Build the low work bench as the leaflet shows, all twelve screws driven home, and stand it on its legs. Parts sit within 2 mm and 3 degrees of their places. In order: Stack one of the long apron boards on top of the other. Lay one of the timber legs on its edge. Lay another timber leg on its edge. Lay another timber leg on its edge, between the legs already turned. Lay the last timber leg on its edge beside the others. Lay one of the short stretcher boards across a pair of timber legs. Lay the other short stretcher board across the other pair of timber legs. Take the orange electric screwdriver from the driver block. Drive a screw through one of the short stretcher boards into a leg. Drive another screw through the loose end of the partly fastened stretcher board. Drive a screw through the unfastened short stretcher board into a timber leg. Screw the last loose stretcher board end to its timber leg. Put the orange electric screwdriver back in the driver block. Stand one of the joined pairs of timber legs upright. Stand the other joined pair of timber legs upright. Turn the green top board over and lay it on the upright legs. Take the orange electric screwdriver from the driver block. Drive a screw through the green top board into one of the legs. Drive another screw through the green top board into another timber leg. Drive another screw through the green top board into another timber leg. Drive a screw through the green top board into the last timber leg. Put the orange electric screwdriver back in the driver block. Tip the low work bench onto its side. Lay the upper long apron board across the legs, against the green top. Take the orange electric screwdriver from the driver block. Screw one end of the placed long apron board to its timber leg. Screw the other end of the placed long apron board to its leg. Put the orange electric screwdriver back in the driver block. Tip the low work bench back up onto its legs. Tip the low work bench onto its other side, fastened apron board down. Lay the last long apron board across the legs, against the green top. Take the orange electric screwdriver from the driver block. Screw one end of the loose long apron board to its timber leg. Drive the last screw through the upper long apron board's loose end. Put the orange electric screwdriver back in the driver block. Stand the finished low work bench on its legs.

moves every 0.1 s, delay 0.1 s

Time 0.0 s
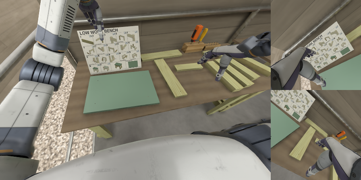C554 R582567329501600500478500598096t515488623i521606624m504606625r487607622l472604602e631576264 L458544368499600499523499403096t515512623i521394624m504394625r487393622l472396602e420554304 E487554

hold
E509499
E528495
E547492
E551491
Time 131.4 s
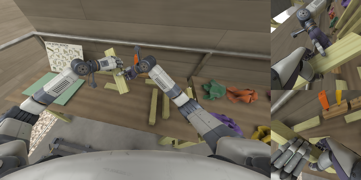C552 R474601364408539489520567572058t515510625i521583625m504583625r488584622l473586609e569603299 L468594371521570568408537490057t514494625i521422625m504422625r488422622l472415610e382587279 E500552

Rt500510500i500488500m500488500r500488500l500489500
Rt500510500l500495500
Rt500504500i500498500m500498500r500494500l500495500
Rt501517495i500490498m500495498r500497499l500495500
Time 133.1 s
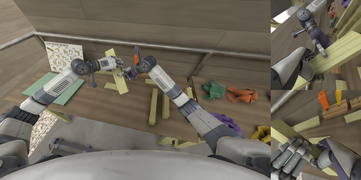C552 R474602364408539489520567572032t516523624i521570626m503569626r487569622l472568609e569603298 L468594371521570568408538490064t515498624i520420625m504419625r488419622l472413610e382587279 E500552

Rt501535487i499479493m501489496 Lt500508499i500486500m500486500l500491496
R500498500t502544480i499473490m501486495r501494499l500498500 Lt500502500l500495498
Rt503547477i499471489m501485494r501494498 Lt500497501
Rt503548476i500470489m501483494r501494498 Ll499498499
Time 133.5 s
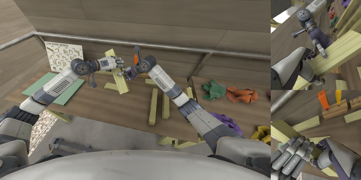C552 R474602364408539489520567572031t517524624i520570626m504569625r487568622l473568609e569603299 L468594371521570568408537490085t515505624i521405626m504405625r488405622l473406607e382587279 E500552

hold
Rt501545479i499471490m500484495 L499498498t500499500
Rt500541483i497475492m500486496r500496499 L498494494
Rt499535487i498479493m500488496r500497499l500499500 L496487488
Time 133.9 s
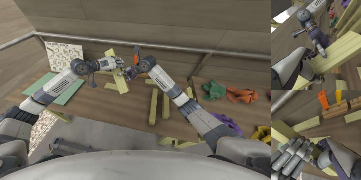C552 R474602364408539489520567572031t517523624i522570626m504569626r488568621l473568609e569603299 L468593370521570568408537490082t515502625i521405626m504405625r488405622l473407608e381587279 E500552

Rt498529491i499482495m501490497r500498500l501499500 L494480481
Rt497524493i500484496m501491497 L491472473
Rt496521494i500486496m500492497r500498500l501500500 L489468467
R501501499502498500500t497520495 L487468464499498499500
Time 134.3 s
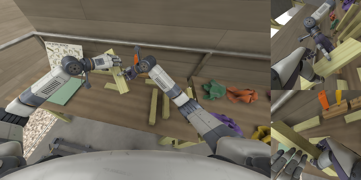C552 R474602364408539489520567572032t516522625i521570626m504569626r488569622l473568609e569603298 L465584362521570568408537490082t515502625i521405626m504405625r488405622l473407608e377583275 E500552

R502503499504495499500t498527492i499484495m500491497r500497499 L486473465497496499500
R503506499507491497500t501539485i499478493m501488496r501495499 L484484471493492499500
R504508499509487496500t504548479i499474491m501485495r501494499l499499500 L483495479490488498500
R505511499512484495500t504549476i499472489m501484494 L481508486487484497500
